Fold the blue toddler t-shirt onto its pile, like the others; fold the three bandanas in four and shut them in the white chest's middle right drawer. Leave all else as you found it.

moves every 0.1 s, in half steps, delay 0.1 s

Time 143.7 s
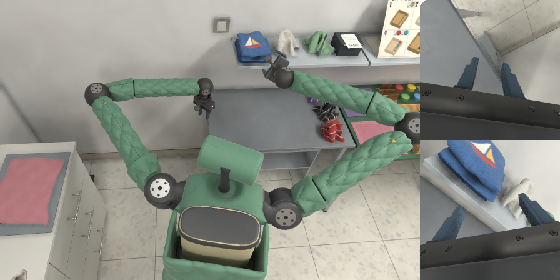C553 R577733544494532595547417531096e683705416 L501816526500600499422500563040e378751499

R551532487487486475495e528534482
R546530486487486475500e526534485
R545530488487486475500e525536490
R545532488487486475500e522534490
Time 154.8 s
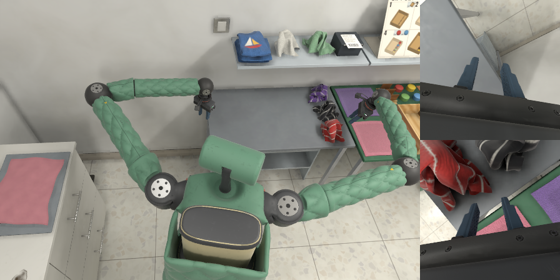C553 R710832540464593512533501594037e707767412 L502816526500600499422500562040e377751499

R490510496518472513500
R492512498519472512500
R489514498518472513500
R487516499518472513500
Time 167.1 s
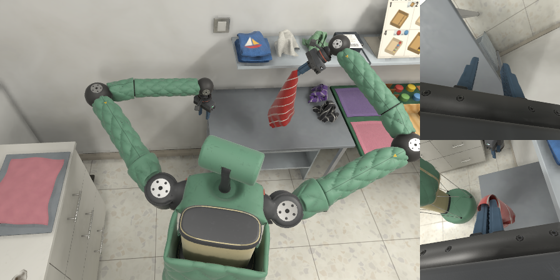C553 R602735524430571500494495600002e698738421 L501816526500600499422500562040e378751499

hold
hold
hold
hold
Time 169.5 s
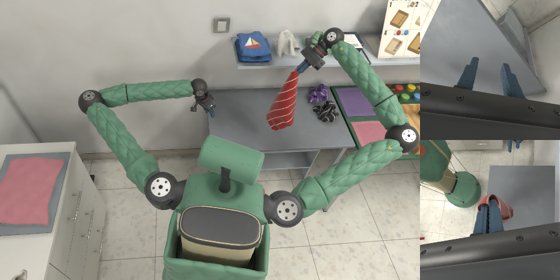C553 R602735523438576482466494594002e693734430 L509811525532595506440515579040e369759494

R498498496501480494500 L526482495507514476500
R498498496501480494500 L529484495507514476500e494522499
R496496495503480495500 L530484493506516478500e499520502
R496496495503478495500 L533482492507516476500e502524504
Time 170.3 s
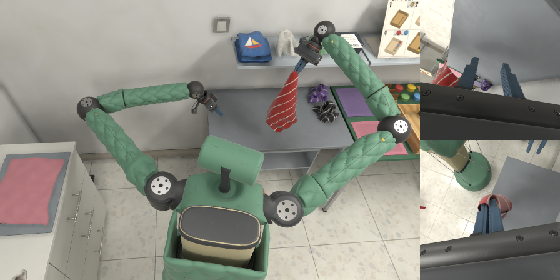C553 R602735522453582467438496579002e687731439 L521805523563578504467522592040e366767492

R498494496507476497500 L536484494513508475500
R498496496505476496500 L538482495514508473500
R498496496505478496500 L539484498513506475500
R498496496505478496500e482494522 L540482499515506476500e515524514
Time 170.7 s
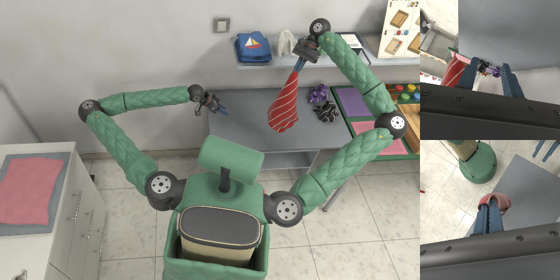C553 R601735521461584463426495567002e684730443 L529803522576565507476518595040e366773493

R498496496507476497500 L543482496515506476500e518522516
R499496494507476497500e481478512 L544482494513508475500
R499496494506478494500e478458501 L547484496513508475500
R497494493506478494500e476450497 L546482498513506475500
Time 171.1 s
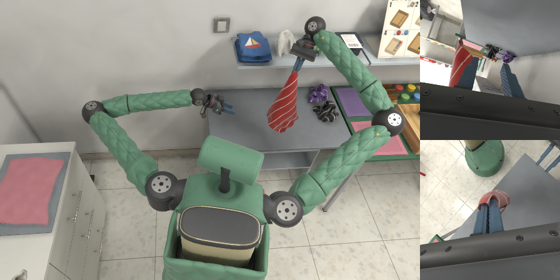C553 R601735521470587461415494553002e681727444 L538800522586550508484512598040e369777495

R496496495507476497500e474456500 L547482496513506475500
R495496497507478497500e476460501 L549482497515506476500
R498496496505478496500e476464501 L549484497515506476500
R498496496505482496500e478472505 L540486496510506480500
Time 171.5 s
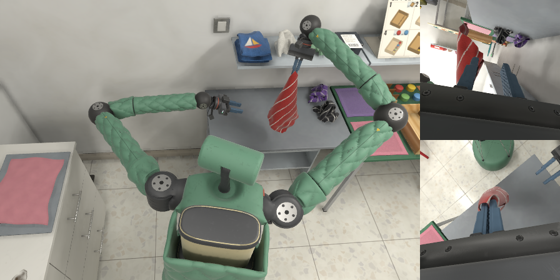C553 R601734520479589460407495537002e677717442 L548798522594533508490505599040e374783500

R498496496504486498500 L528490496507504485500
Re489494510 L517492496
hold
hold
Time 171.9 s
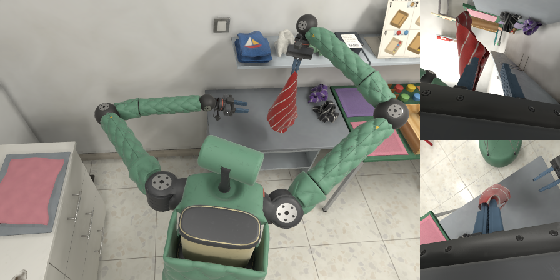C553 R601734520485591460404496528002e675712441 L555796522597522506494500600040e378787503

hold
hold
hold
R499498497 L500498496
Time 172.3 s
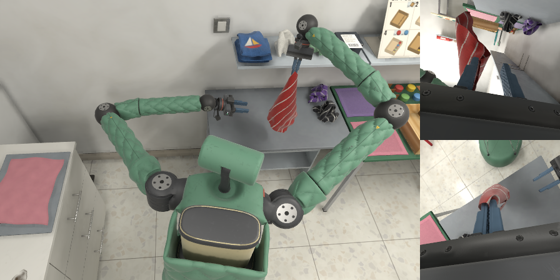C553 R601734520484591460404496528002e675712440 L555796522597522506494500600040e378788503

hold
R499498497 L499498494
hold
hold
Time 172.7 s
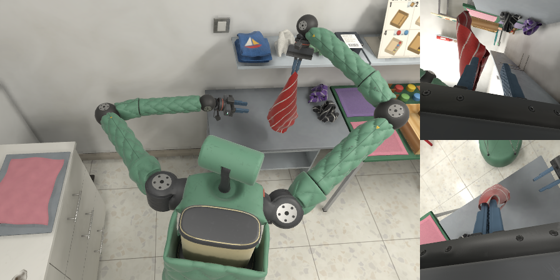C553 R601734520484591460404496528002e675712440 L554797522597522506494500600040e378788503

hold
hold
hold
hold
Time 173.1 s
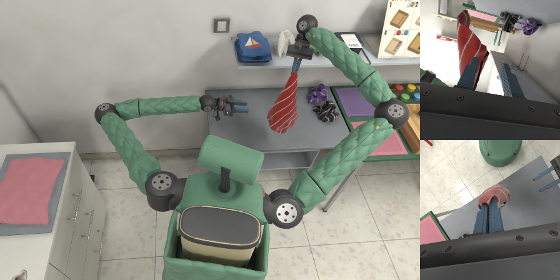C553 R601734520484591460404496528002e675712440 L554797522597522506494500600040e378788503

hold
hold
R498498499515502495500e492476486
R497498501530506490500e495462466
R498494499536508487500
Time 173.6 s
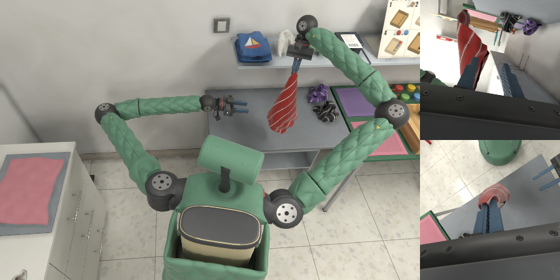C553 R601735521485592464404496528002e675710438 L555797522597522506494500600040e378788503

R499496502538508488500
R499498506535508489500
R499496506535508489500e506490478
R499496506536508487500
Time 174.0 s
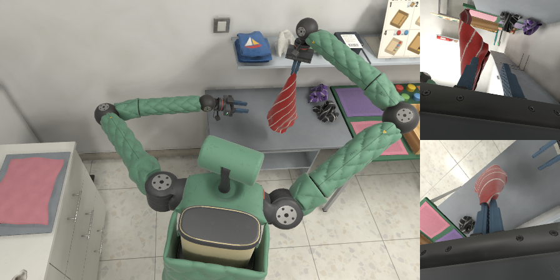C553 R601735521493599490406497533002e677706430 L554796522597522506494500600040e378788503

R498494503536508487500 L500496496
R498496503536506487500
R500496504534506486500
R500496504534506486500
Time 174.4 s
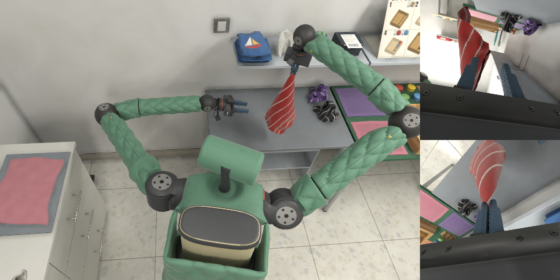C553 R601735523503599517407496537002e680704423 L554796522597522506494500600040e378788503

R500496504534506483500
R500494504534506483500
R498494503534506483500
R498494503532506482500
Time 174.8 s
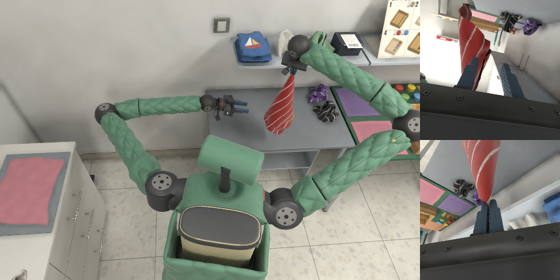C553 R601735525516590541409498541002e681704419 L555796522597522506494500600040e378788503

R498494503531504484500
R498496503534504483500
R498496503534506483500
R498494503534506483500
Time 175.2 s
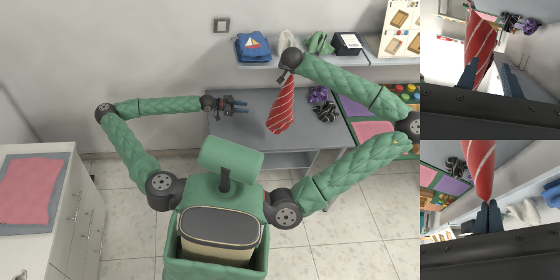C553 R601734526528575560410499544002e681703416 L554796522597522506494500600040e378788503

R496494502531506484500e490490505
R496496500520504491500
R497496498
hold
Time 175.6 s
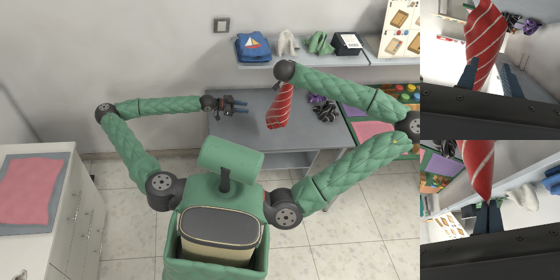C553 R601734527538557573412499547002e680701415 L554797522597522506494500600040e378788503

hold
hold
hold
hold
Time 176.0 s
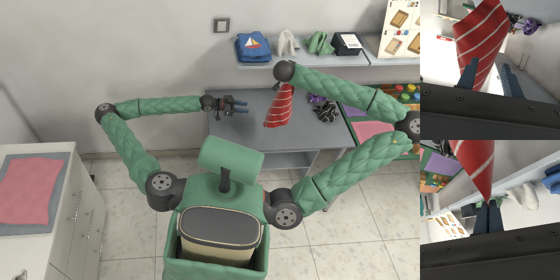C553 R601734527538557573412499547002e680701415 L555796522597522506494500600040e378788503

hold
hold
hold
hold
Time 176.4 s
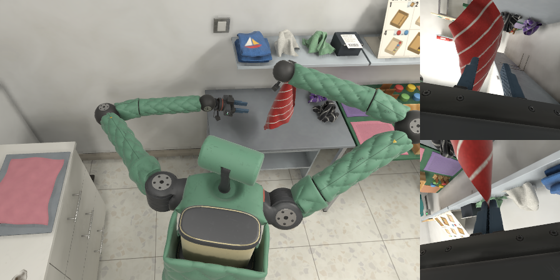C553 R601734527538557573412499547002e680701415 L554796522597522506494500600040e378788503

hold
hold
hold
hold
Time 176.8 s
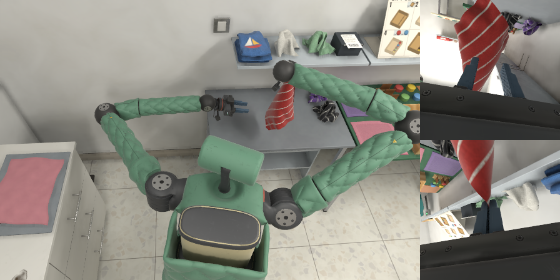C553 R601734527538557573412499547002e680701415 L554796522597522506494500600040e378788503

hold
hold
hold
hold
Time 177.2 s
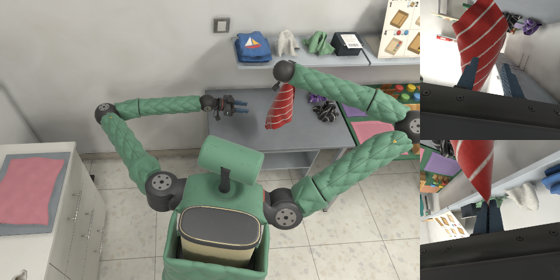C553 R601734527538557573412499547002e680701415 L554796522597522506494500600040e378788503

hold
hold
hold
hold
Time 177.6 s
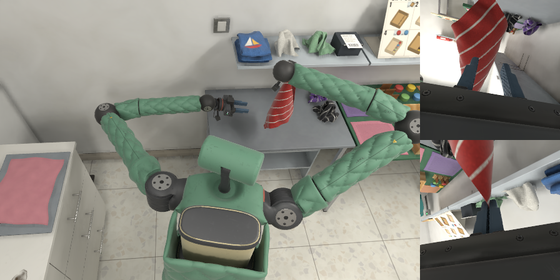C553 R601734527538557573412499547002e680701415 L554796522597522506494500600040e378788503

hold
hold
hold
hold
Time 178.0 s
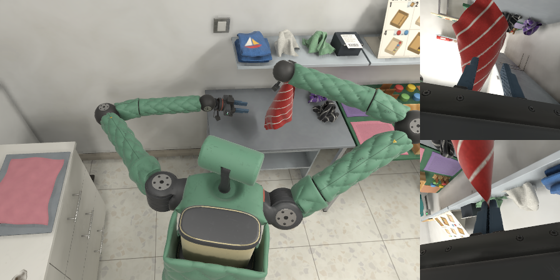C553 R601734527538557573412499547002e680701415 L554796522597522506494500600040e378788503

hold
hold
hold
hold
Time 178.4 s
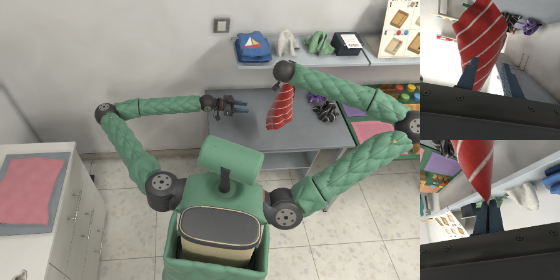C553 R601734527538557573412499547002e680701415 L554796522597522506494500600040e378788503

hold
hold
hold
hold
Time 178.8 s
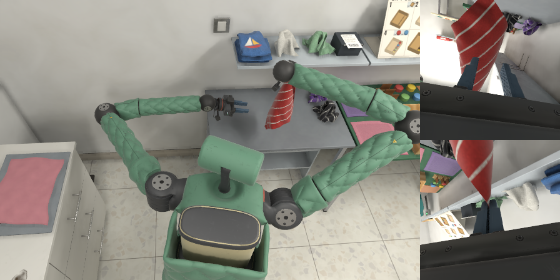C553 R601734527538557573412499547002e680701415 L554796522597522506494500600040e378788503

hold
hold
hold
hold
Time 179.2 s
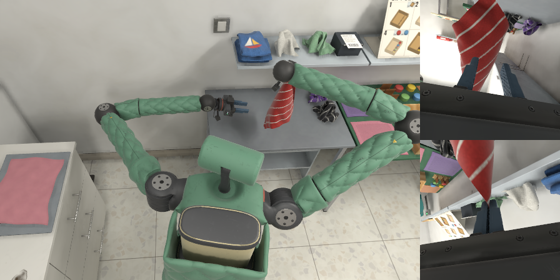C553 R601734527538557573412499547002e680701415 L554796522597522506494500600040e378788503

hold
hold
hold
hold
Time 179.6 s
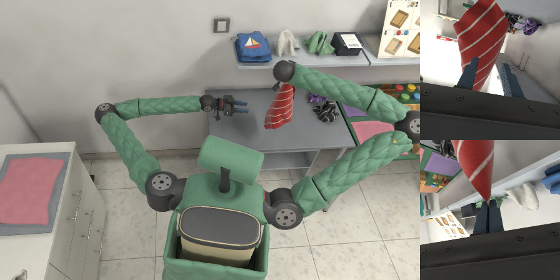C553 R601734527538557573412499547002e680701415 L554796522597522506494500600040e378788503

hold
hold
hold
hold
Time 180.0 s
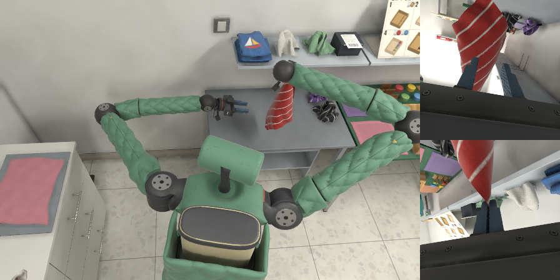C553 R601734527538557573412499547002e680701415 L554796522597522506494500600040e378788503

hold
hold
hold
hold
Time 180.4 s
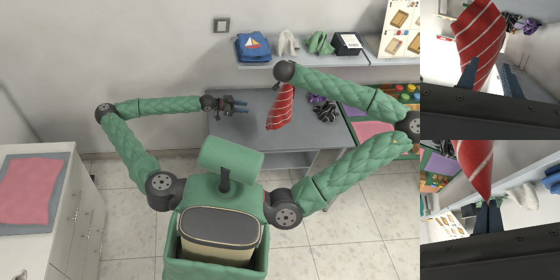C553 R601734527538557573412499547002e680701415 L554796522597522506494500600040e378788503

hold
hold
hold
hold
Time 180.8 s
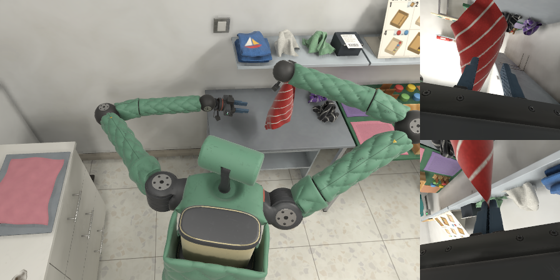C553 R601734527538557573412499547002e680701415 L554796522597522506494500600040e378788503

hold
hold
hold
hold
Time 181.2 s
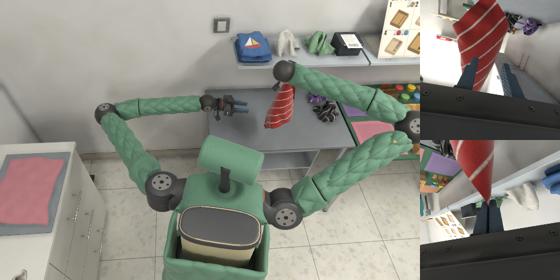C553 R601734527538557573412499547002e680701415 L554796522597522506494500600040e378788503

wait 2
R498498496500496500500 L501498498501502498500
R498500496501490498500
R496502495500484500500 L502500501500504500500
R494502494500480500500 L502500501502506501503
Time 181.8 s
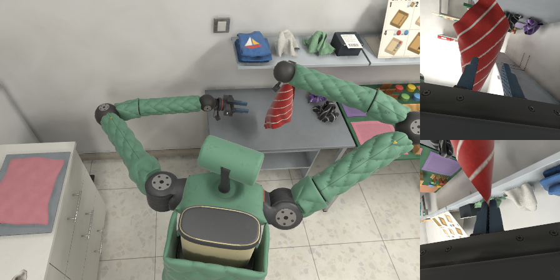C553 R601734527536557574410499544002e681702415 L554797522598521505494500600040e378788503

R494502494500478500500 L502500501500506500500
R494502494500478500500 L502498501500506500500
R494502494500478500500 L501500503501506498500
R493502496502478501500e521526489 L501500503501506498495
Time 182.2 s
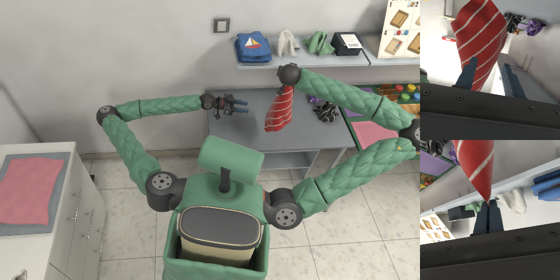C553 R600735527524557579404499529002e686708411 L555797523598522501499500600043e379793503

R491504495502478501500 L501500503500506500500
R493504493500478500500 L502498501500508500494
R493504493500478500500 L501498503501508498500
R493502496500478500500 L500500504499506497500
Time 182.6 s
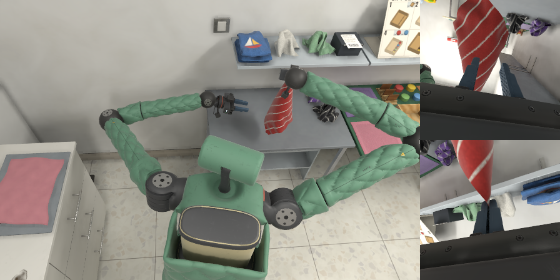C553 R598737526510557582401499513002e691714408 L555798524598521496504499600037e381800503

R491502495500478500500 L501500503498506499500
R491502492500478500500 L501500503500506500500
R493502493500478500500 L500500504501506498503
R493502493500478500500 L498498503501506498500
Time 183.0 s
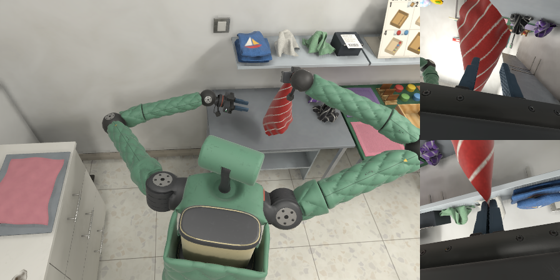C553 R597738525497557582400499497002e696720405 L555798526597521491509500600037e383806503

R493504493500478500500e512524491 L498500503500506500500
R491504492500478500500e512522491 L500500504500506500495e514520504
R491502492500478500500e512524496 L501500503501506498500e514520504
R491502492500476500500e511526497 L501498503501506498500
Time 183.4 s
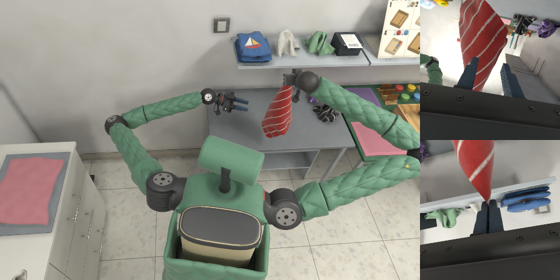C553 R596739524484557581402499481002e699726401 L555799527597520487514500599040e385810504

R493502493500478500500 L500500504500506500500
R493502493500478500500 L500500504500506500500
R491502492500478500500 L498498503500506500500
R492502490500478500500 L498498503501506498500
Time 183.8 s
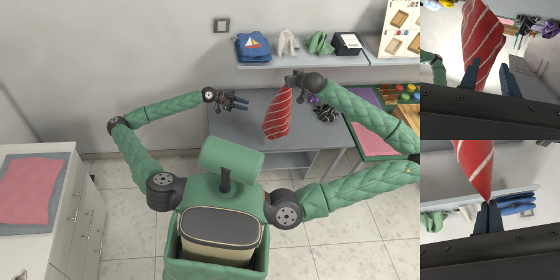C553 R595740523470557577406499465002e702731399 L555799528596520482518499598035e387813504

R492502490500478500500 L498500503501506498503
R494502491500478500500 L499502502498508499500
R494504491500478500500 L500498504498508499500
R492504490500478500500e506516501 L501498503500506500494
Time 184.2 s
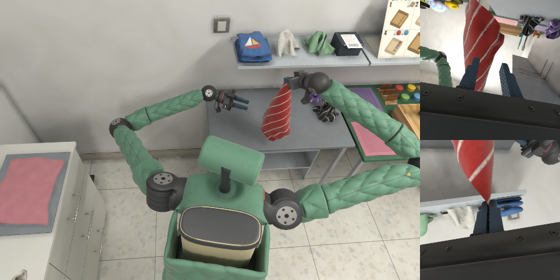C553 R594742522458557571413499450002e704736398 L555800529595519477523499597038e390817504

R492502490500478500500e503510502 L500500504500506500500
R492502490500478500500 L498500503501506498500
R493504493500480500500 L498500503501506498500
R493502493500482500500e505528519 L498498503
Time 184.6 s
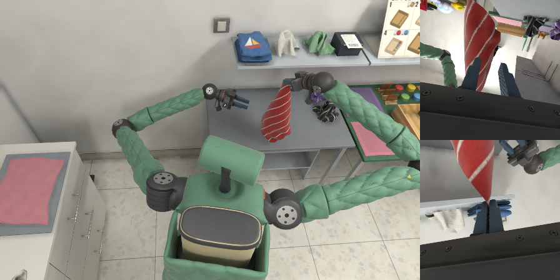C553 R592743520447557563423499436002e705740397 L555800531594519473528499596032e392819505

R491500492500484500500e507544530 L499498502500504500500
R490500494500488500500e504548540
R488500497500492500500e503552544
R490498496e503552542 L498496499
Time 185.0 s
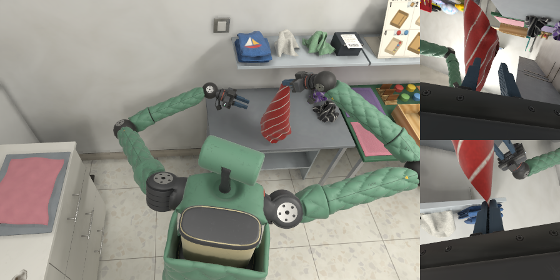C553 R591744519441557556431499428002e707748401 L555801532594519470531499595032e394820506

R498498496500498500500e503556537 L497496501500502500500
R505496496502498501500e502558532
R500498496500496500500e499556537
R490496496501494498500e493556550 L498498499
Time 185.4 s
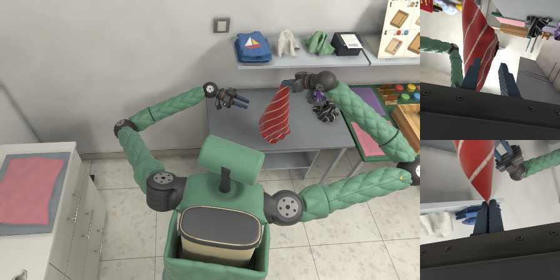C553 R591744519439557555432499426002e707759407 L555801532593519469532499595032e394821506

R487496499501494498500e491556553 L497498501501502498500
R492498498500496500500e491558546
R500500496e490566543
R505500496500498500500e489572545 L498498499500500500503
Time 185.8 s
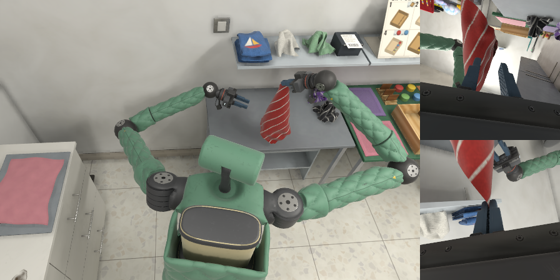C553 R590744519437557553435500424002e706771416 L555801532593518468533499595032e395821506

R495496497500494500500e475584567 L498498499500502500503e506508501
R488496497501492498500e460600588 L498498499500502500503
R492500498500494500500e448612592 L499496502500502500495
R500502496500496500500e440622590
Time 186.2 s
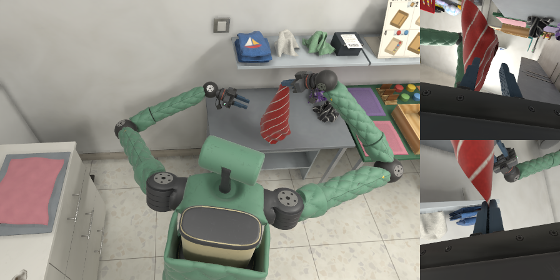C553 R590744518436557551438500422002e702788429 L555801532593519468533499594035e395821506

R496498495501494498500e420616603 L498496499500502500500
R493494496501494498500e405610608
R498498496500496500500e395606602 L498498499501502498500
R500502496497498501500e396592589 L498500499
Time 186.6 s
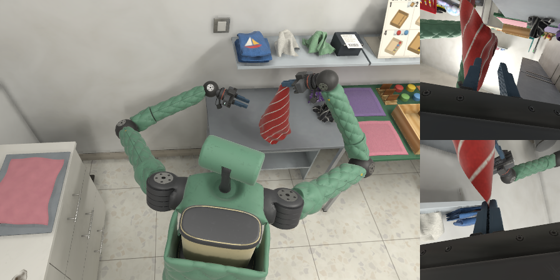C553 R590744518434557549441500419002e686812449 L555801533592519466534499594030e396821506

Re400572579 L500498500500504500500
R495498497e434542551
Re471518520 L498498499
hold
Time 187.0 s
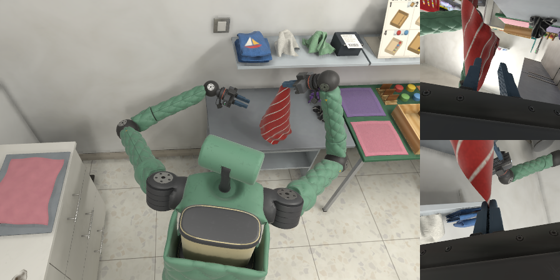C553 R591745517433557547442498419002e668827464 L555801533592518464537499593030e397822507

hold
hold
hold
hold
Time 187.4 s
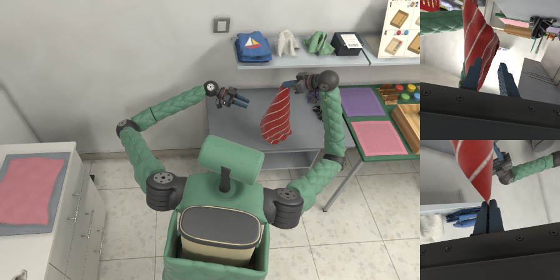C553 R591745517433557547442499419002e668827465 L555801533592519464536499593030e397822507

R496494500 L497496501
hold
hold
hold
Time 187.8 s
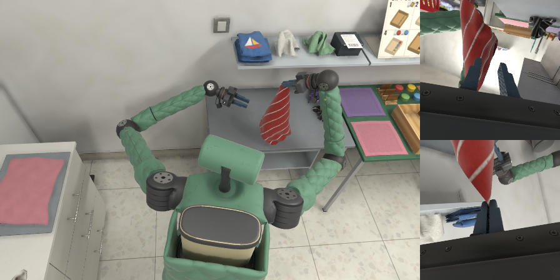C553 R590745518433557547442499419002e667827465 L555801534592518464536499593030e397822507

hold
hold
hold
hold
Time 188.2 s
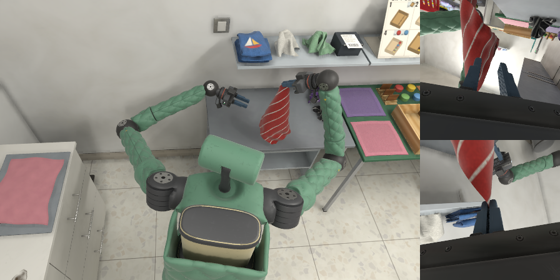C553 R590745518433557547442499419002e667827465 L555801534592519464536499593030e397822507

hold
hold
hold
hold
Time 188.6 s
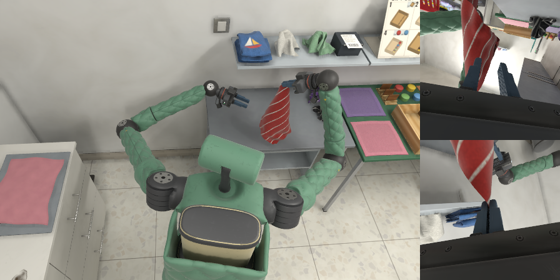C553 R590745518433557547442499419002e667827465 L555801534592518464536499593030e397822507

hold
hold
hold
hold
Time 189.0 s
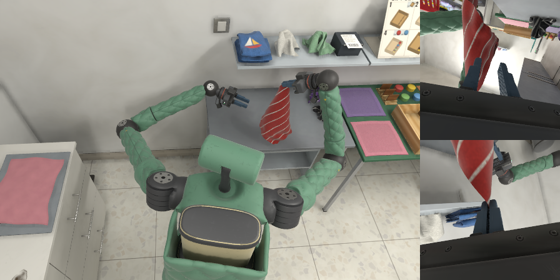C553 R590745518433557547442499419002e667827465 L555801534592518464536499593030e397822507

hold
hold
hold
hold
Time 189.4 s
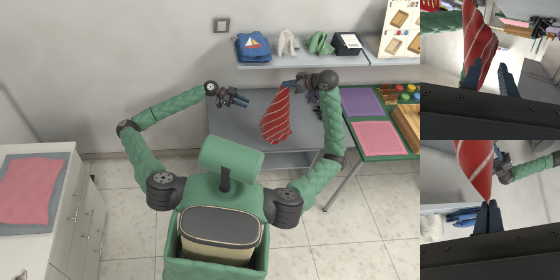C553 R590745518433557547442499419002e667827465 L555801534592518464536499593030e397822507

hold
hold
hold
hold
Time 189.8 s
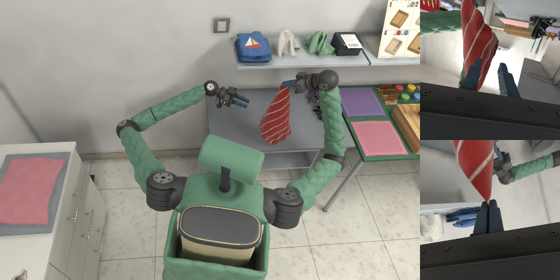C553 R590745518433557547442499419002e667827465 L555801534592518464536499593030e397822507

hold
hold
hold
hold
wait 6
